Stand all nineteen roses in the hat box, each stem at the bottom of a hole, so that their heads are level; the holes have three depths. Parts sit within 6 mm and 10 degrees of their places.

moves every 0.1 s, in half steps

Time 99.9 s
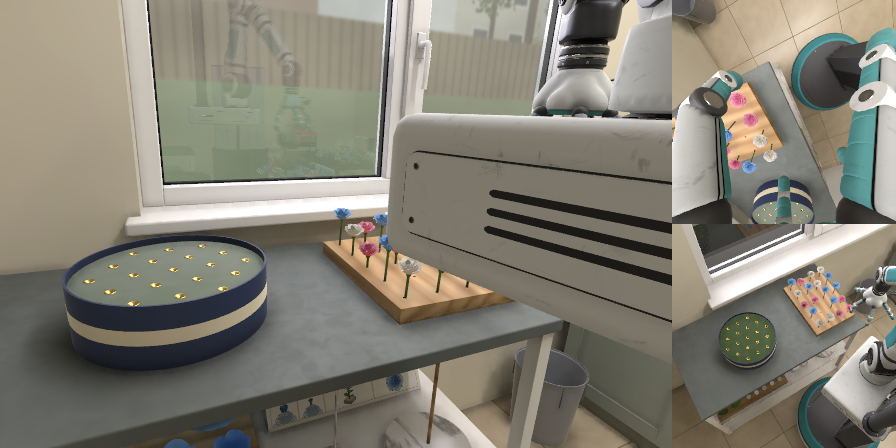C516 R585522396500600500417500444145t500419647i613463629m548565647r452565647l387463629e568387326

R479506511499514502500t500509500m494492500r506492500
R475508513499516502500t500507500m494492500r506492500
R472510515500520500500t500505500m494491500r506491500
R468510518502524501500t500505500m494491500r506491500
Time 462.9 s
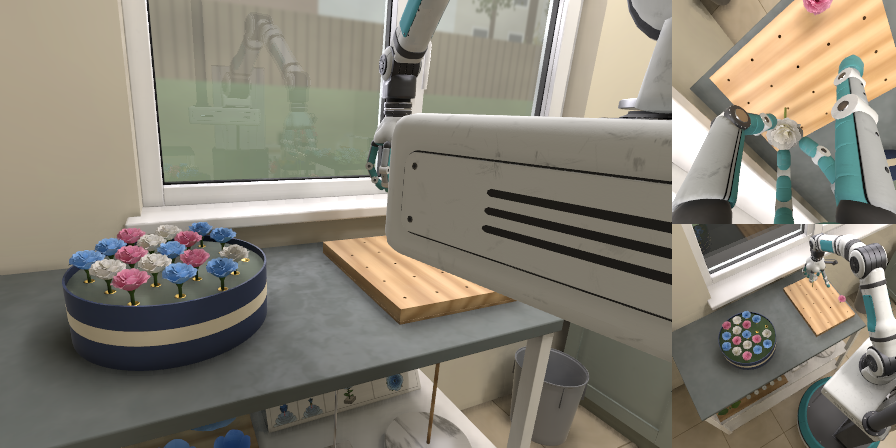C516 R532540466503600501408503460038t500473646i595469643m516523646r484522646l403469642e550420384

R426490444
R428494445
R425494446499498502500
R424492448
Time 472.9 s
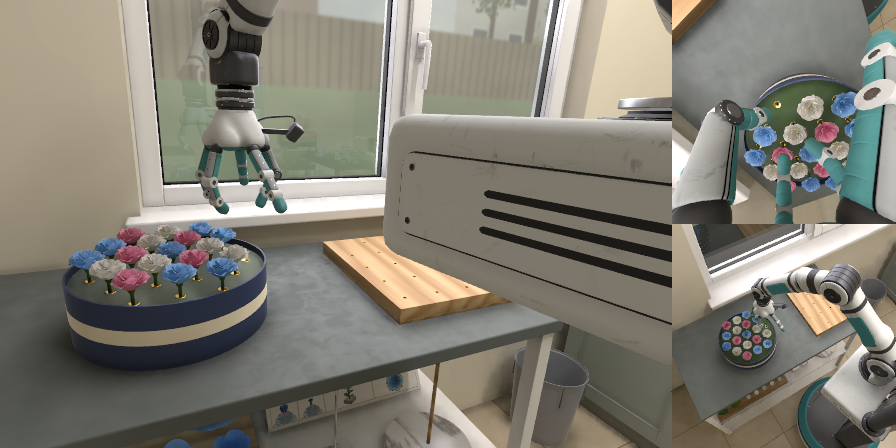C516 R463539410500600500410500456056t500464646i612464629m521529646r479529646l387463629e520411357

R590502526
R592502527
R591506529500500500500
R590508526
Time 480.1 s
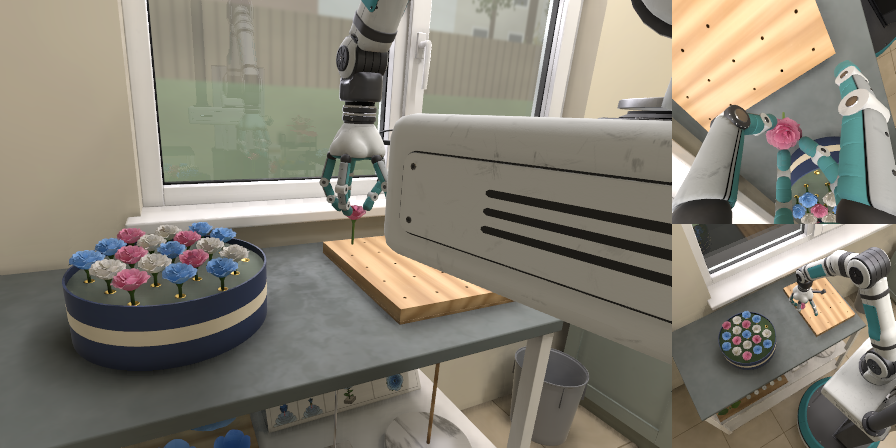C516 R508543426500600501410501455038t500473646i590471645m516522646r484522646l412471645e541405364

R416494476
R413492476499500502500
R412492475m497496498r504497499l499500500
R412492475
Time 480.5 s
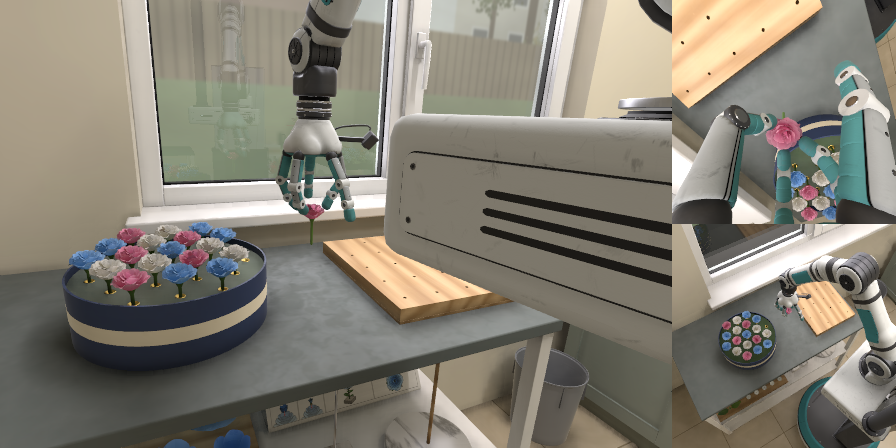C516 R488542421500600501410500456038t500473645i590471645m516522646r484522646l411471645e532407362

R413494476498500499500
R418494477
R423494480
R431492482
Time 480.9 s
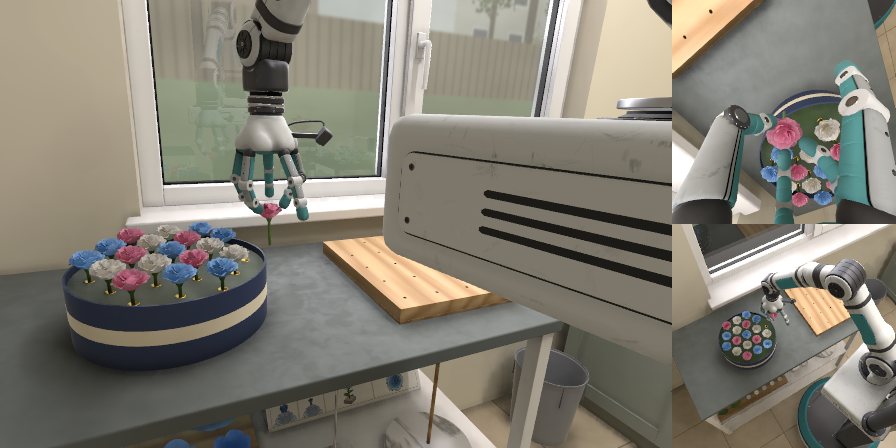C516 R470541416501600500410501456038t500473646i590471645m516522646r484523646l411471645e524410360

R444498484
R460506489
R476514492
R490518496
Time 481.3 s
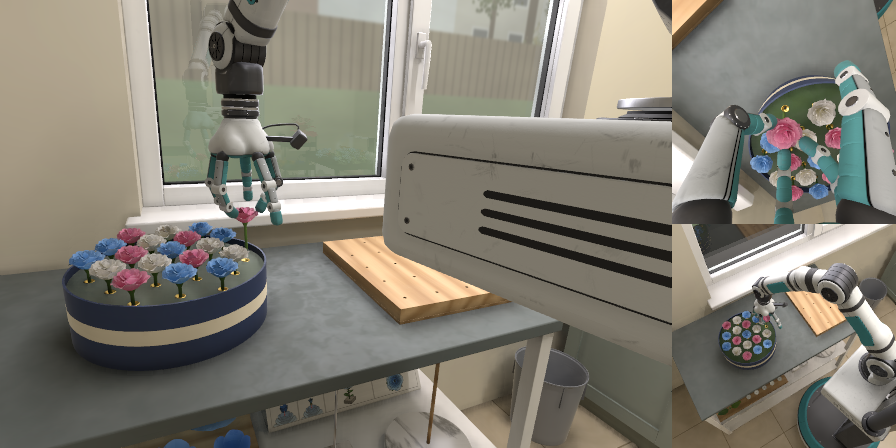C516 R461543413501600500410501456038t500473646i590471645m516522646r484523646l411471645e518414360

R500516500
R503506499
hold
hold
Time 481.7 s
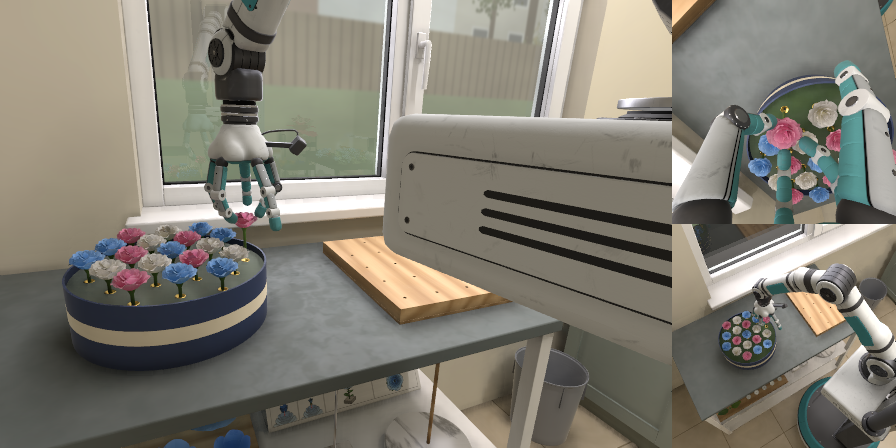C516 R461545413500600500410501456038t500473646i590471645m516522646r484523646l411471645e517415360

hold
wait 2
R505498503
hold
Rt500504499r503496498
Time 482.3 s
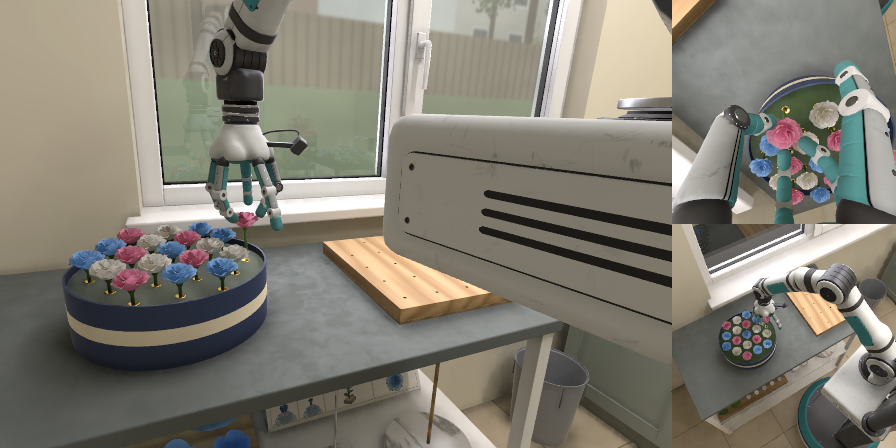C516 R461545414500600500410500456038t500473646i590471645m516522646r484523646l411471645e518415361

hold
hold
hold
R502500497
R503504495
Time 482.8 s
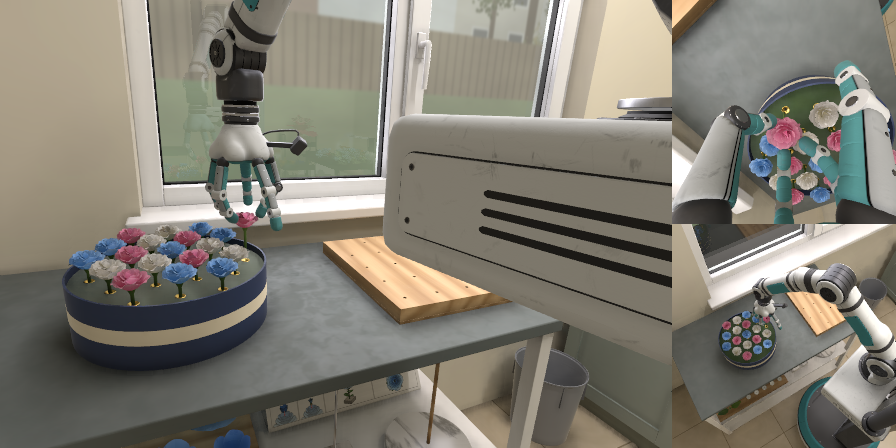C516 R461545414500600500410500456038t500473646i590471645m516522646r484522646l411471645e518415361

R502508497
R503508499
R503508499
R503510499
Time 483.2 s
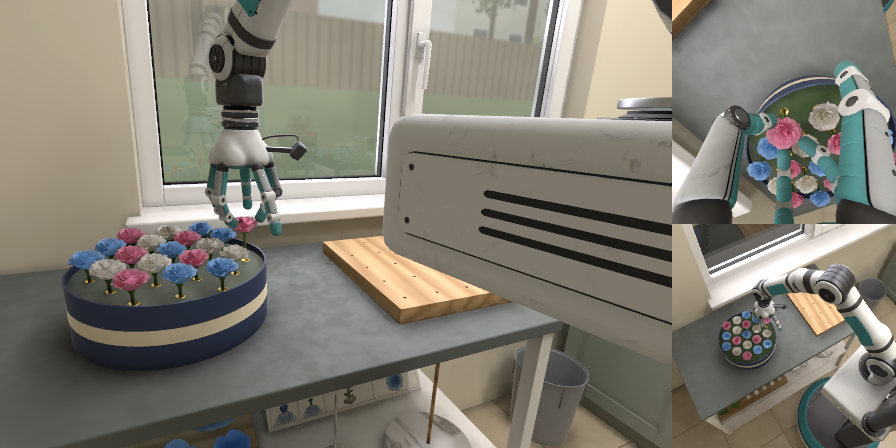C516 R461547413500600500410500456038t500473646i590471645m516522646r484522646l411471645e517416361

R503510499
R503510499
R503510499
R504508500
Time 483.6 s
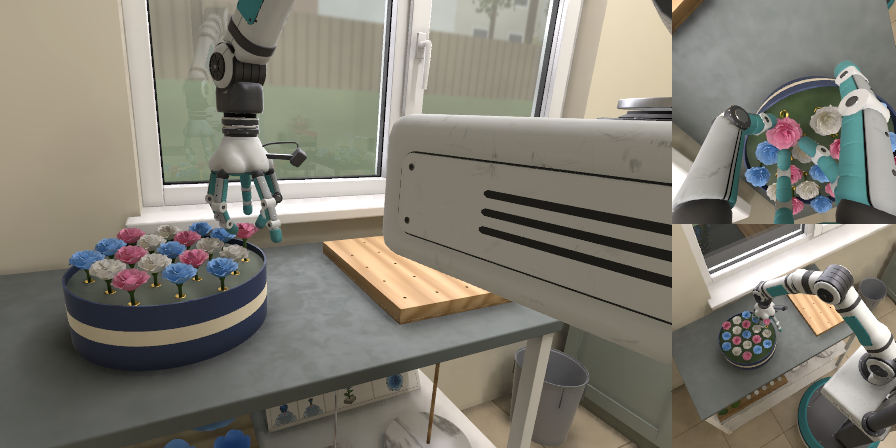C516 R461550413500600500410501456038t500473646i590471645m516522646r484522646l411471645e516417362

R504508500
R503510499
R503510499
R503510499
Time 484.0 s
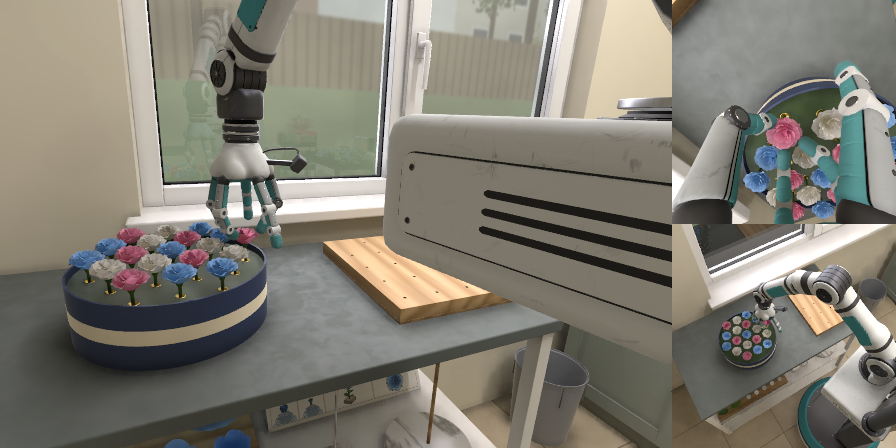C516 R461552413500600500410501456038t500473646i590471645m516522646r484522646l411471645e515419363

R503508499
R503506499
R503502499
R503502499
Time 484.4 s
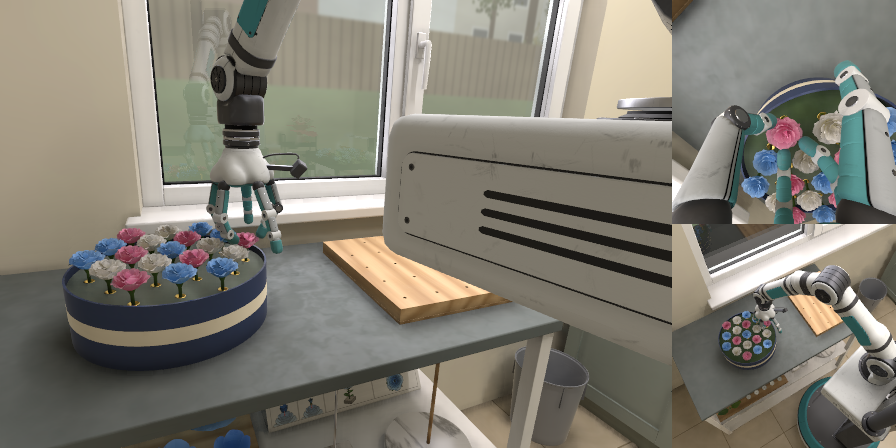C516 R461554413500600500410500456038t500473646i590471645m516522646r484522646l411471645e515420363

R503502499
R503502499
R501502498
R501502498
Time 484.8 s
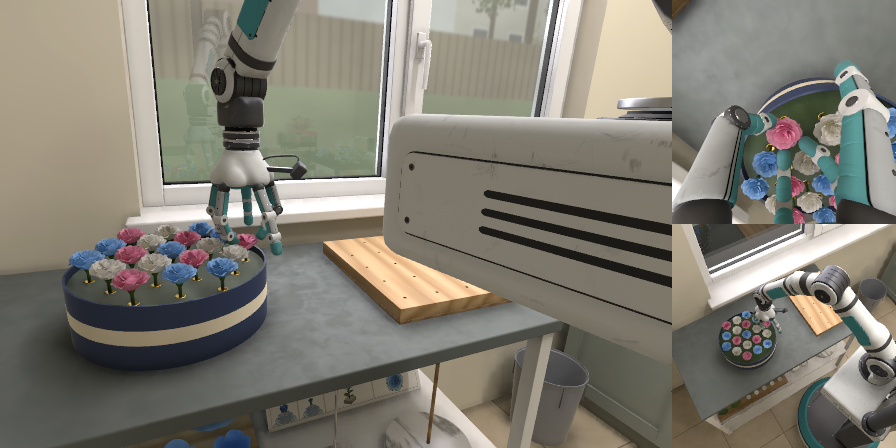C516 R461555413500600500410500456038t500473646i590471645m516522646r484522646l411471645e514420363

R503504499
R504506500
R503498499
hold
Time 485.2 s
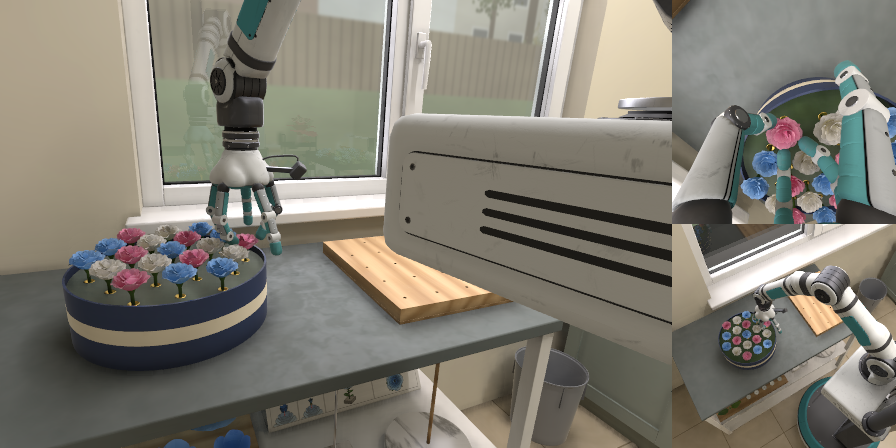C516 R461555413500600500410501456038t500473646i590471645m516522646r484522646l411471645e514420363

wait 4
Rt500503499m499499499r501498499
Rt500501500m500499500r500499500
Rt500499500m500501500r500501500
Rt500499500m500501500r500501500
Rt500499500m501501500r499501500
Rt500498500m501501500r499501500
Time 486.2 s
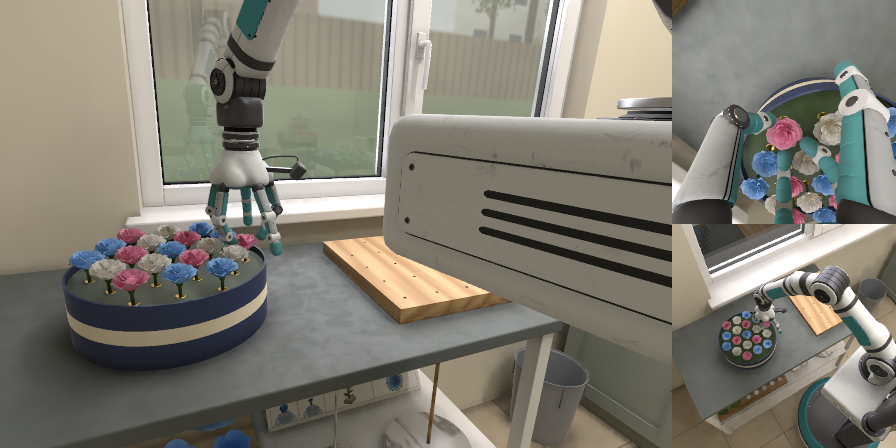C516 R461555413500600500410501456041t500471646i590471645m517523646r483523646l411471645e514420363

R504498500t500497500m502502500r498503500
Rt500497500i504499498l496499498
Ri513496492m501502500l487496492
Ri516494489m501502500l487496492
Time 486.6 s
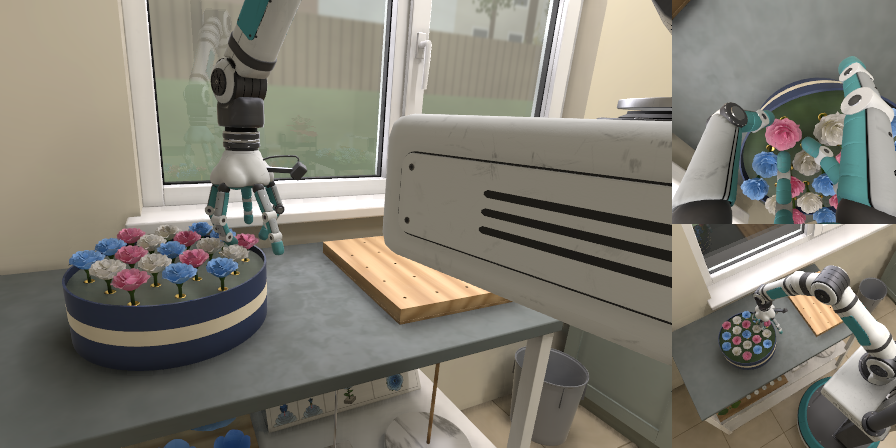C516 R461555413500600500410500456047t500468646i597469641m519525646r481526646l404469641e514420363

Rt500499500i515495489r499501500l487496492
Ri511496492l489496492
Rl491497492
Ri505498496l493498494
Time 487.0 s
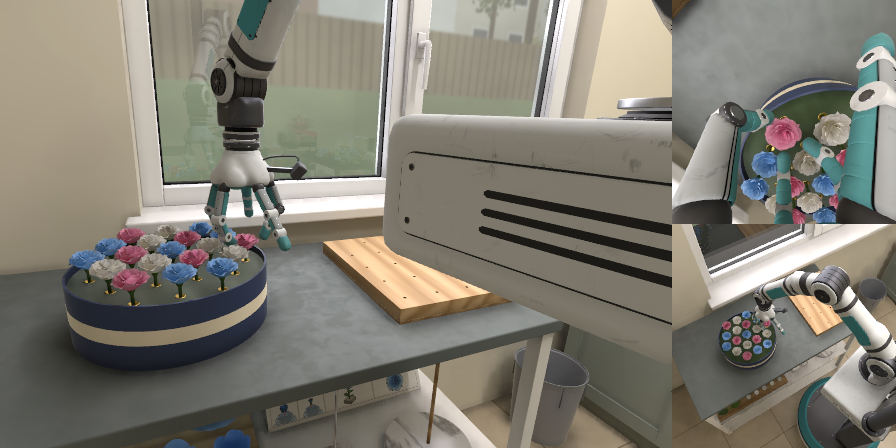C516 R461555413500600500410500456049t500467646i611464631m519526646r480526646l391465632e514420363

hold
R503494499
R503486499i501500499
R503478499
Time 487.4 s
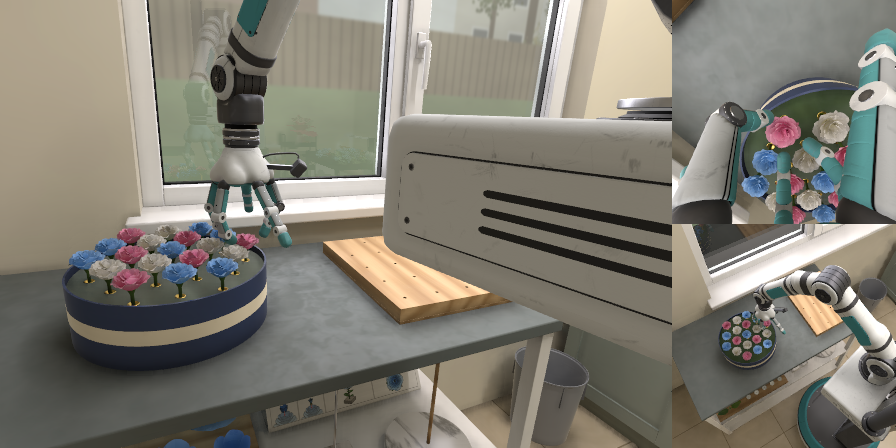C516 R461553413500600500410501456049t500467646i612463630m519526646r480527646l387464629e515419363

R503470499
R502460497
R502450497
R503444499
